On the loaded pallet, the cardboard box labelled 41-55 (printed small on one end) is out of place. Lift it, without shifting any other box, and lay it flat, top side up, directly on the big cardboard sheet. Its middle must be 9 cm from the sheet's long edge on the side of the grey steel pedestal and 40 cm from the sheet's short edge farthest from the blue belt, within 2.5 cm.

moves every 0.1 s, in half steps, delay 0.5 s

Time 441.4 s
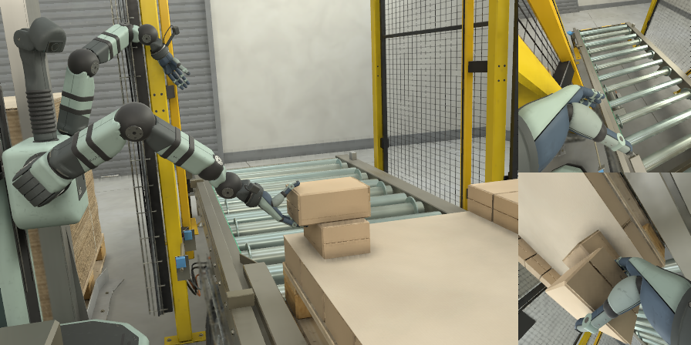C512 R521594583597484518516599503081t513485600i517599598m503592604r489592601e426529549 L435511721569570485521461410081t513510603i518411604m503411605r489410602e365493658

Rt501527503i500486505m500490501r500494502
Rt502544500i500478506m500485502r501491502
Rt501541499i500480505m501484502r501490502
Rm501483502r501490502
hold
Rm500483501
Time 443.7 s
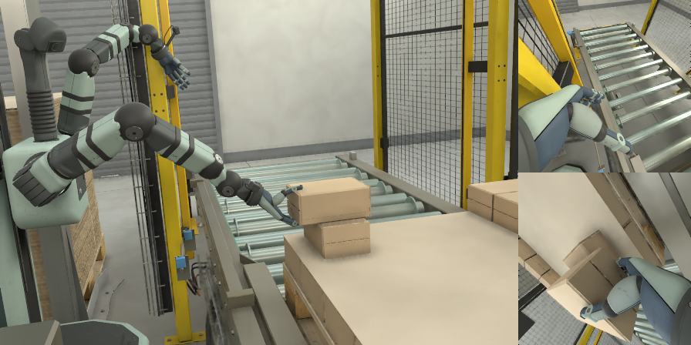C512 R522593584597485518515599502081t513499604i517592600m503592604r489592601e426529549 L435511721569570485521461410081t513510603i518411604m503411605r489410602e365493657

R499476431
R498492414
R497496408501500496500
R496496406
R496492406
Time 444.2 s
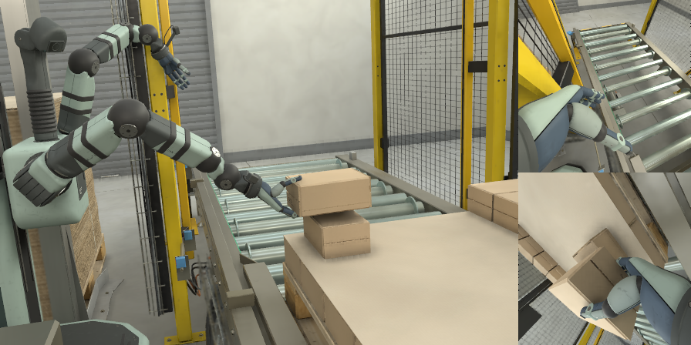C512 R522585579596480518519598503081t513500604i517595599m503594603r489594600e422526542 L435511721569570485521461410081t513510603i518411604m503411605r489410602e365493657

R496494406
R497498410e481516460
R496508416501500496500e486520467
R496518426t498532498i500483505r500486504e493530470
R496532436e499538473
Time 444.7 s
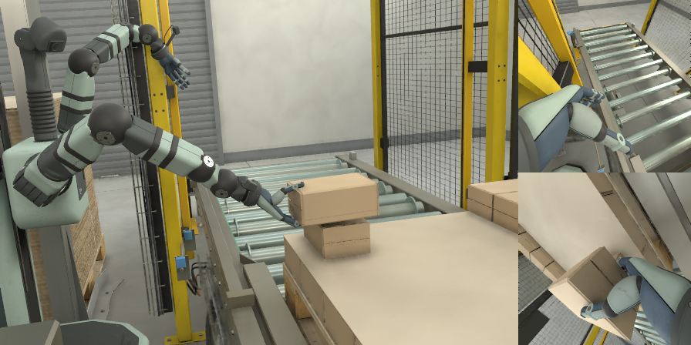C512 R521585556597481518519598503081t513500604i517595599m503594603r490594600e417527529 L435510721569570485521461410081t513510603i518411604m503411605r489410602e365493657

R498540449e504542478
R496546457e509546483
R495548460e509546487
R497546463501502496500e508546489
R497544463
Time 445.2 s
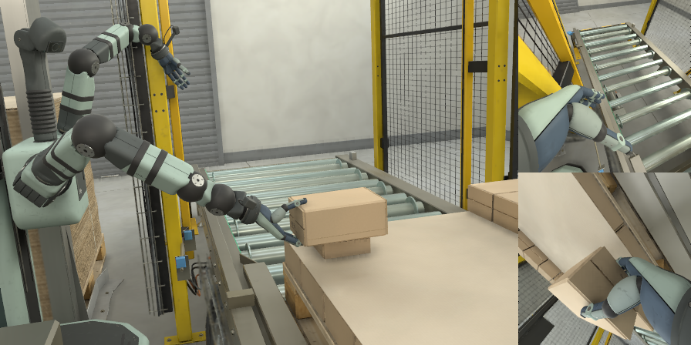C512 R520591530597482518518598503081t513500604i517595599m503594603r489594600e412533516 L435510721569570485521461410081t513510603i518411604m503411605r489410602e365493658

R496536469
R496528477t497531498m501477503r501485504
R499514486
hold
hold
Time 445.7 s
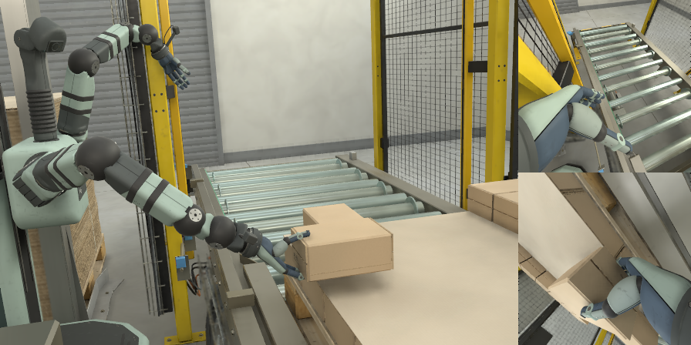C512 R520605520597483517517598503081t513500604i517595599m503594603r489594600e414542513 L435510721569570485521461410081t513510603i518411604m503411605r489410602e365493657

hold
hold
hold
hold
R495490503
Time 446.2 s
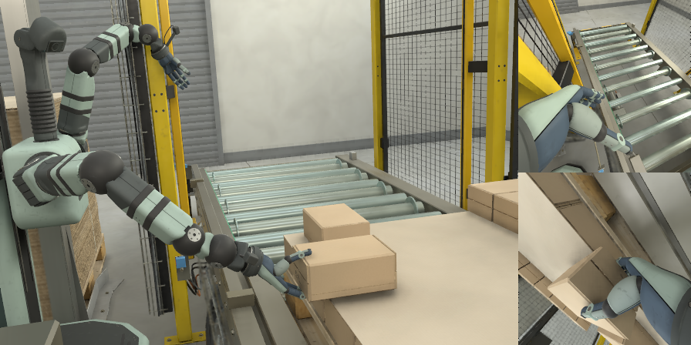C512 R520611515597482517518598503081t513500604i517595599m503594603r490594600e415549513 L435510721569570485521461410081t513510603i518411604m503411605r489410602e365493657

Ri501484505r500484504
hold
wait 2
R497494504
R495498503
R493500503
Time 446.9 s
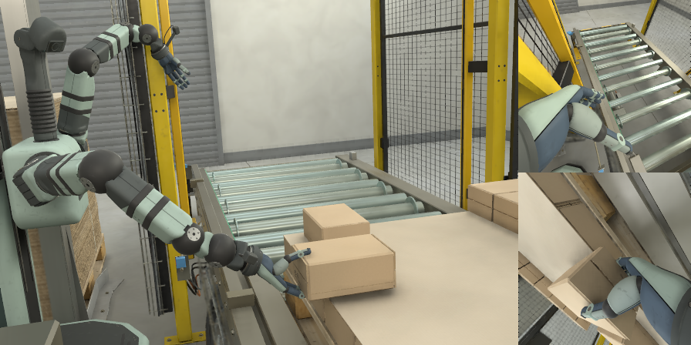C512 R520611515597482517517598503081t513500604i518595599m503594603r489594600e415549512 L435510721569570485521461410081t513510603i518411604m503411605r489410602e365493657

R495500503t498530498m500476502r500483504
R497500504
R498502502
R498502502
R498502502
R498504502
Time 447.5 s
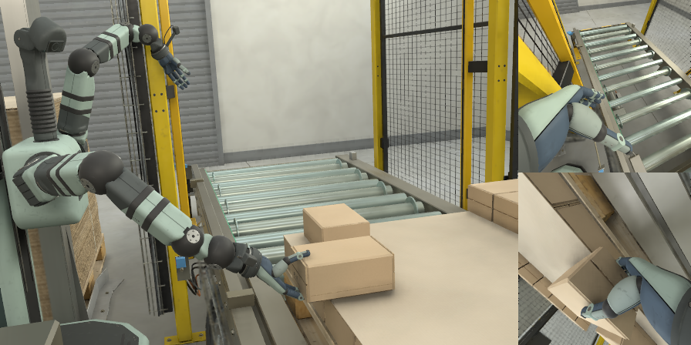C512 R519613515597482517517598503081t513500604i518595599m504594603r489594600e415549512 L435510721569570485521461410081t513510603i518411604m503411605r489410602e365493657

R498508502
R498492502r501483504
hold
hold
hold
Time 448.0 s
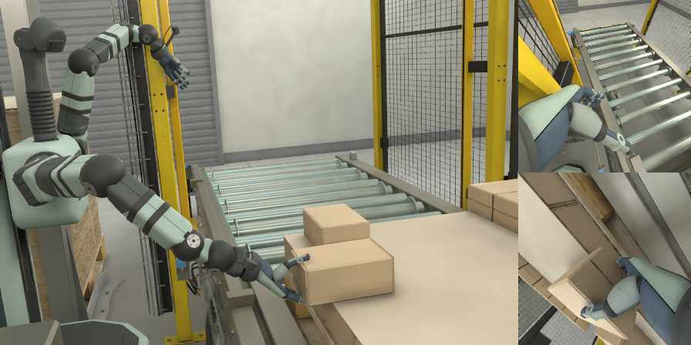C512 R519615515597482517518598503081t513500604i518594599m503594604r489593600e416551513 L434510721569570485521461410081t513510603i518411604m503411605r489410602e365493657

hold
Ri500486504r501482504
R498496502500500500500t498517501i500492503m500487502r500491503
Rt500502500i500499500m500499500r500499500
Rt500499500i500501500m500501500r500501500
hold
Rt499500500i500499500m500499500r500499500
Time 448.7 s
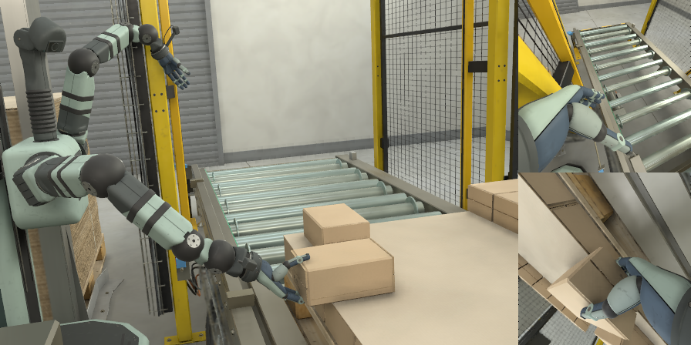C512 R519615515597482517518598503081t513499604i518594600m503593604r489593601e416551513 L435510721569570485521461410081t513510603i518411604m503411605r489410602e365493657

Rt499501500i500499500m500500499r500500499
Rt499498500i500503497m500504497r500504497
Rt500492498i500512492m500507494r500506496
Rt500483493i500514490m500509492r500509493
Rt500481490i500510494m500510492r500511492
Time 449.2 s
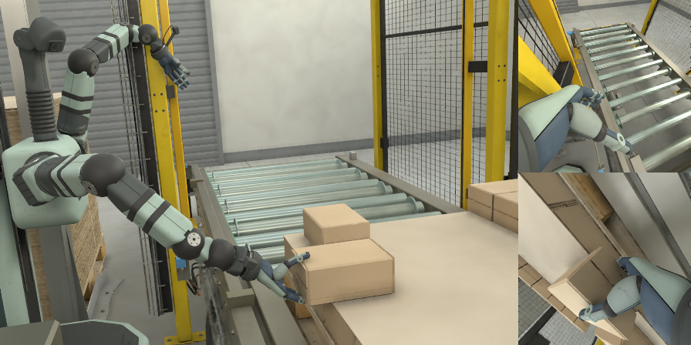C512 R519614515597483517517598503081t513495604i518597598m503596603r489596600e416551513 L434510721569570485521461410081t513510603i518411604m503411605r489410602e365493657

Rt499487493i500504498m500506496r500507494
Rt498495496m500501499r500503498
R488498500t500500499m500498502r500499501
R466498496m500497502r500498502
R447496490500500498500m500497502r500497502
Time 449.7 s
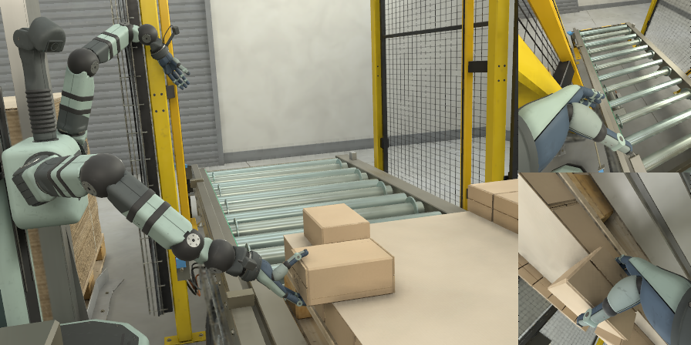C512 R519614515597482517518598503081t513487602i518606592m503602597r489601595e416551513 L434510721569570485521461410081t513510603i518411604m503411605r489410602e365493657

R437492488r500498502
R449478492502498498500
R472456497501498496500r500499501
R494444501i500499500
R511446504500500498500i500498501
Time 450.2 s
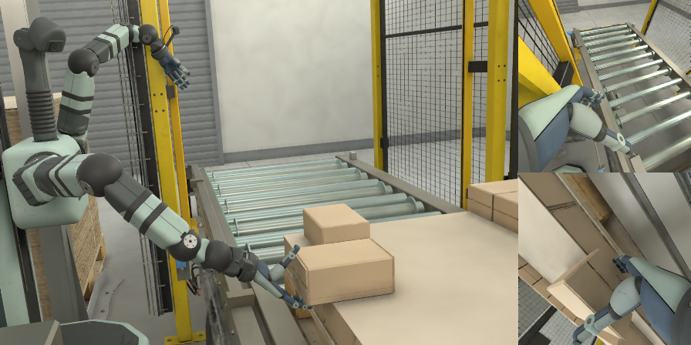C512 R515615514597482517518598503081t512475594i518610590m503606595r489607591e411549509 L435511721569570485521461410081t513510603i518411604m503411605r489410602e365493657

R523458506i500498502
R535478507i500498502
R541494508i500497502
R543496510i500497503
R545496511i500497503
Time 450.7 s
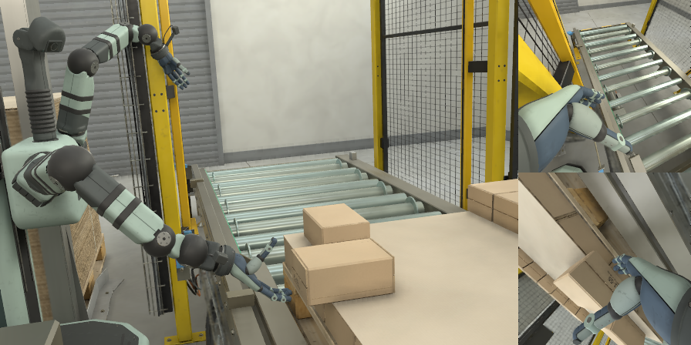C512 R506607513596480518520598504081t513475595i518610590m503604596r489605593e403544503 L434510721569570485521461410081t513510603i518411604m503411605r489410602e365493658

R541498510
R531498508i500498501m501501501
hold
hold
R502496502
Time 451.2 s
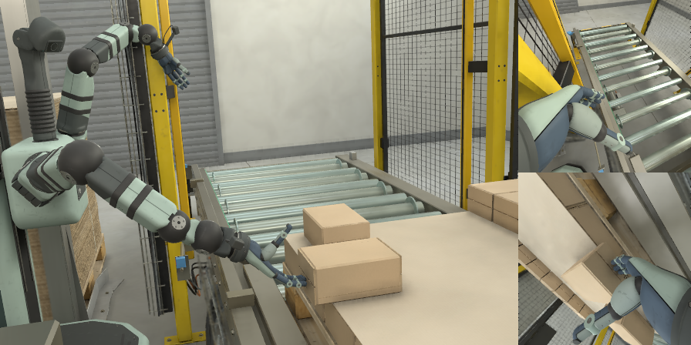C512 R515602514596480518520598504081t513475595i518606593m503604595r489605593e409543508 L434510721569570485521461410081t513510603i518411604m503411605r489410602e365493657

hold
R490492500
R469480494e475478483
R445470490e455464471
R427460488m499499500e436460461
